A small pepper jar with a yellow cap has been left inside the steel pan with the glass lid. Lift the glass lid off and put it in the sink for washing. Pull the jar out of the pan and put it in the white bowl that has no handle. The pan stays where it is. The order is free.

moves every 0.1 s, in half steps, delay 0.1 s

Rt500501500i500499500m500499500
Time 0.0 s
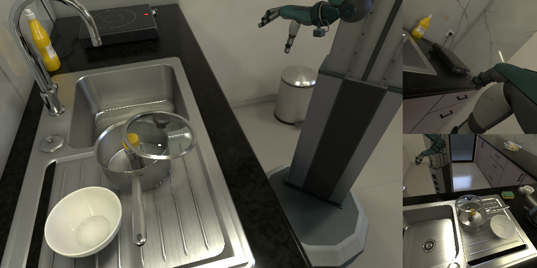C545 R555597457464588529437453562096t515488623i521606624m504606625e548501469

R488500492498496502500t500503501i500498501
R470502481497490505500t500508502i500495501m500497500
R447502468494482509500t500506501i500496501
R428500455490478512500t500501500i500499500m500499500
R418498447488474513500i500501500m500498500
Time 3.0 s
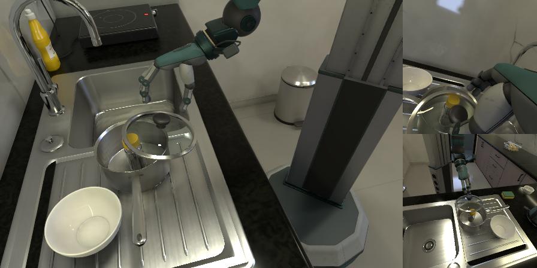C545 R478589367473589463404475512066t515507624i521587625m504587625e531464390

R494532499t500502500
R491540498i500499500m500499500
R491540498t500502500i500499500
R491536496i500498500m500498500
R493530495t500507500i500493500m500494500
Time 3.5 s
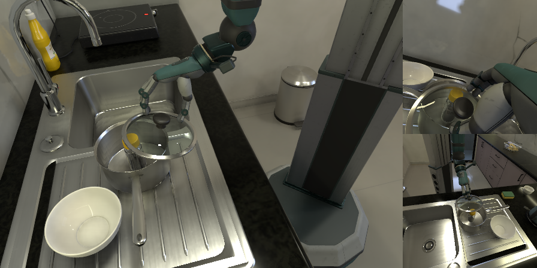C545 R476598367473589463404475512062t515509624i521586625m504586625e530471389

R495520497t500513500i500487500m500488500
R498510498t500512500i500488500m500488500
Rt500511500i500488500m500488500
Rt500509500i500489500m500488500
Rt500505500i500489500m500489500
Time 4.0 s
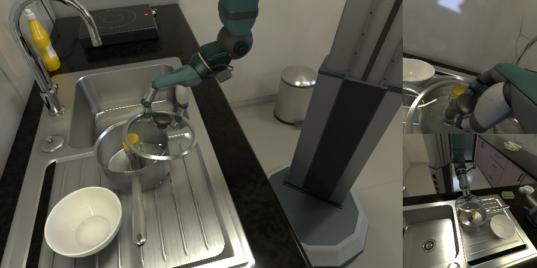C545 R475601366473589463404475512033t515522624i521571625m504570626e529476389

Rt501512497i500492498m500498498
Rt503529490i499484494m500495496
Rt505542482i499477490m500492495
Rt505538484i499475490
Rt505538484i499471489m501487496
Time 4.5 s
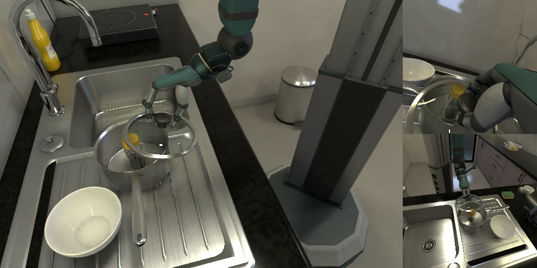C545 R475602366473589463404475512026t515527623i522569625m504567624e529476389

hold
R500496500
hold
hold
hold
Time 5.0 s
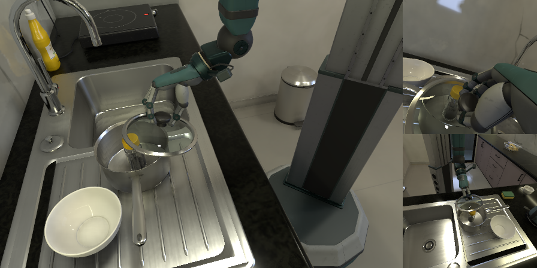C545 R475601366473589463404476512023t514527623i529564625m505567624e529476389

R501478506t508537483i491476489m500486495
R498454519500504500500
R489438545500510502500
R479438571500516500500
R469452592500520500500
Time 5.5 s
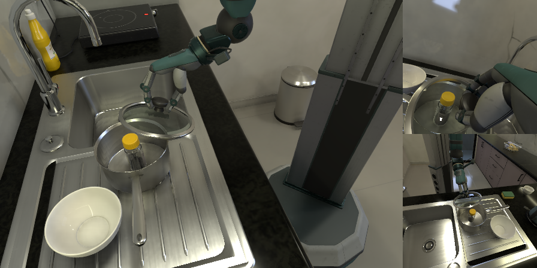C545 R473592373471589464405475516022t517529623i522565625m503565624e530468392

R461472602500522500500
R457498604502520498500
R455516603503520493500
R452534597504518489500
R448548590504514489500
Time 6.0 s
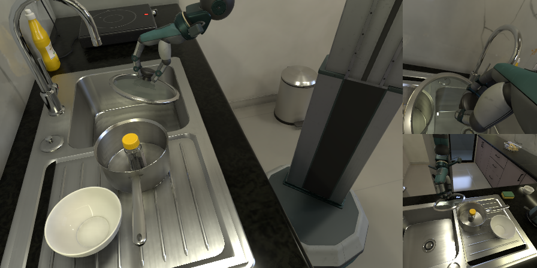C545 R463590398468590471408478533021t518528623i522565624m503565624e528464407

R446564576506510487500
R445578562505508485500
R449590543503504485500
R454598527504500487500t503536484m501489496
R462602514504498489500
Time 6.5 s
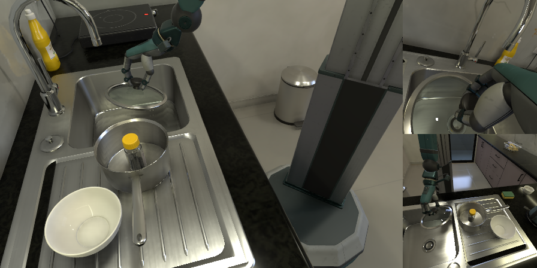C545 R449610413479595475409490539021t518528623i521565624m504564624e525482416

R473602507502498489500
R486584503501498494500
R494562501502498498500
R498532500
R500510500500500500500
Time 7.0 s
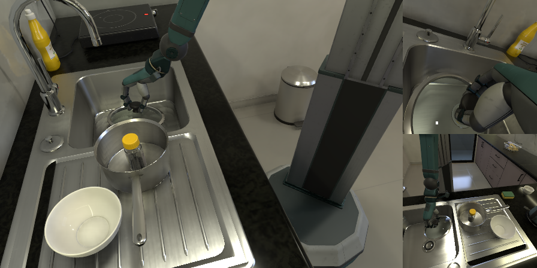C545 R444632415486596477407496537021t518528623i521564624m503565624e528509417

hold
Rt502535484
hold
hold
R500500500
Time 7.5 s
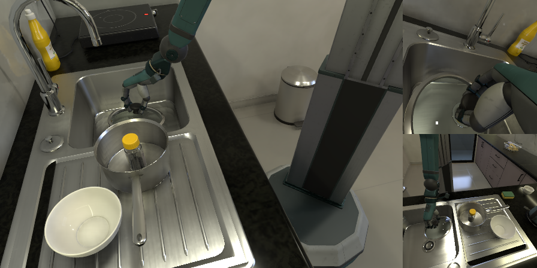C545 R444632415486596477407496537021t517528623i521564624m503565624e529511417

hold
hold
hold
R500498500
R500508500e500508500
R500522500e500522500
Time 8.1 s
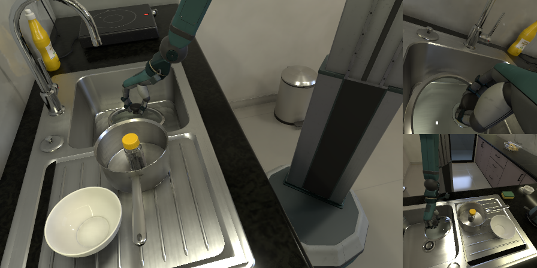C545 R444633415486596477407496537021t517528623i521564624m503565624e529511417

R500538500t501535484e500538500
R500548500e502550500
R502552500e504554499
R500544500e502546500
R500540500e500540500
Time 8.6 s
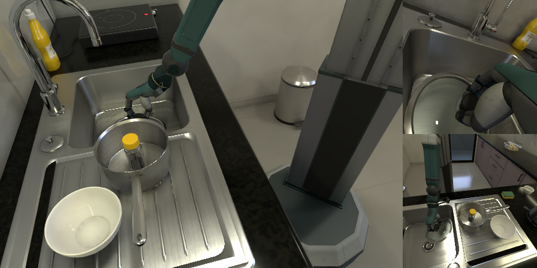C545 R444644415486596477407496537021t516528623i521564624m503565624e529522416

R500540500e498540500
R502542500e498540500
R500536500e496534501
R500522500e494518501
Re496506501
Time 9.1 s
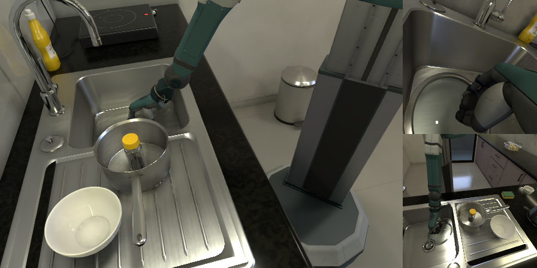C545 R444655415486596477407496537021t516528623i521564624m503565624e529533416

hold
hold
hold
hold
R503500505506494499500
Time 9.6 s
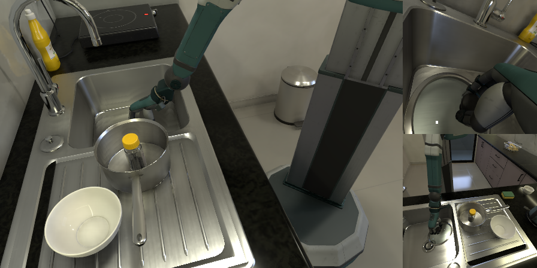C545 R444655415486596477407496537021t516528623i521564624m503565624e529534416

R506504509509490496500
R509510513513486495500
R511512514515484493500
R511514516515484493500
R511514516515482493500
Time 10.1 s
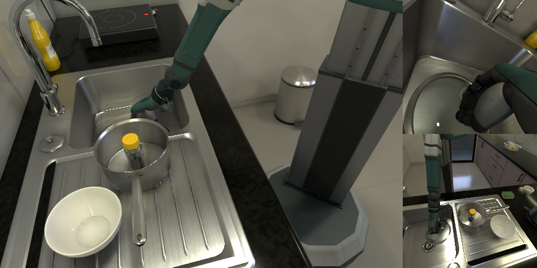C545 R446658418492599485404496527021t516528623i521564624m503565624e529535417

R511518516515482493500
R511520514515482493500
R509522513513486495500
R508526511509488496500
R504524507
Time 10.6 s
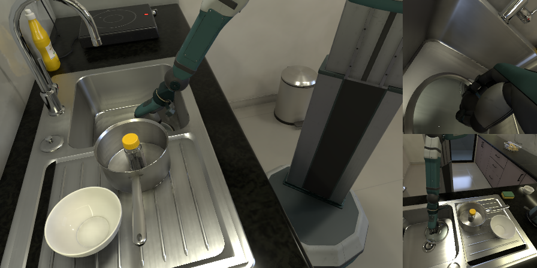C545 R449664422499600497401499512021t516528623i521564624m503565624e531540419

R503522504502496500500
hold
R500502500
R500498500500500500500
hold
R500500500t501527490i499482494m501491497
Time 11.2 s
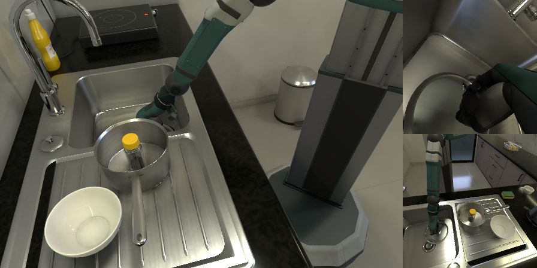C545 R449667423500600499400500510021t515528623i521564624m503565624e534546419

R500498500t500510497i499494498m501497499
R500494500t500499500i500501500m500501500
R498490500t500497500i500503500m500503500
Rt500496499i500505500m500505500
Rt500483500i499519501m500517501
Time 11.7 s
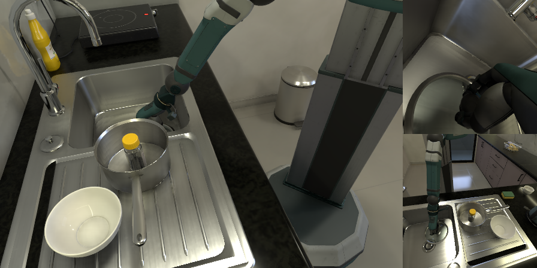C545 R449667422500600499400500510026t515525623i522566624m503566624e533545419

Rt500481501i499526501m501521501
R500496502t500486501i498524499m501523499
R502498502t500495500i500505499m501511499
Rt500499500i500495500m501500500
Rm500494501
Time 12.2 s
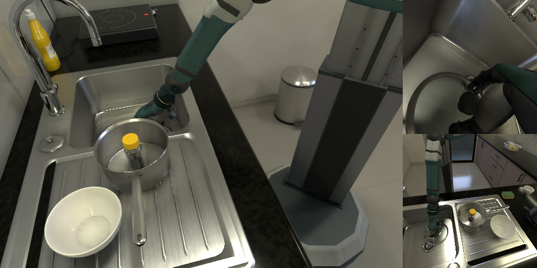C545 R449666423500600499400500510071t515507624i521593624m504593624e533545419

R500496500
R502474498
R503446493500498500500
R507416484500496502500
R513398473501496506500
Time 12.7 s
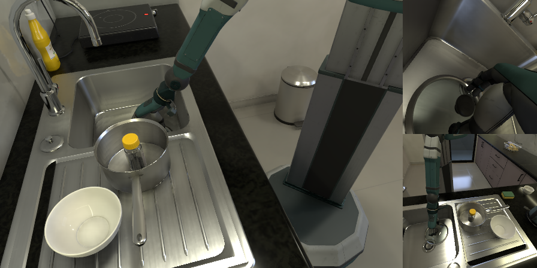C545 R450661422500600499400500509065t515507624i521587625m504587625e530537419

R517390464500494510500
R520392455501492514500
R521394449501490516500
R522396445502490518500
R525400440500490518500
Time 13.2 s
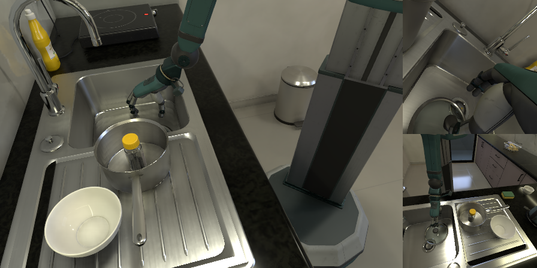C545 R453634413488599500401488504065t515507624i521587625m504587625e525505415

R524404436500488520500
R523406430500486520500
R522408426498486521500
R519414421498486521500
R517422413498484521500
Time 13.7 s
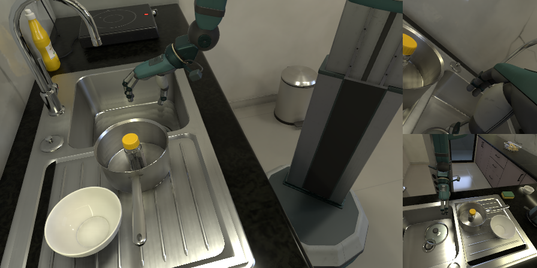C545 R459606395469595497405468492065t515507624i521587625m504587625e531480404

R514434404498482519500
R508450396495480517500
R499482392497480515500
R492512396496482513500
R486536421498486509500
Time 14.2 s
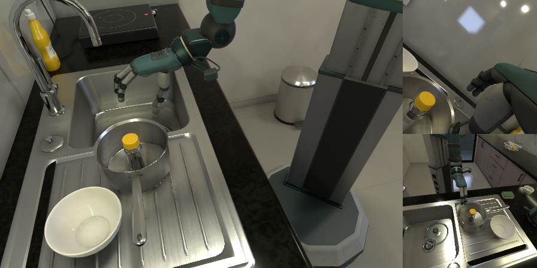C545 R461594373456589490413455479065t515507624i521587625m504587625e534476394

R488542451
R494528479
hold
hold
R502500498500500500500
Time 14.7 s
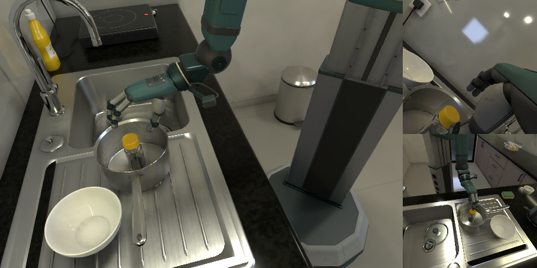C545 R458601362454588486416452474065t515507624i521587625m504587625e532485388

hold
R500500500
R498508500t500502500i500498500m500499500
R492526500
R489538498t500504500i500498500
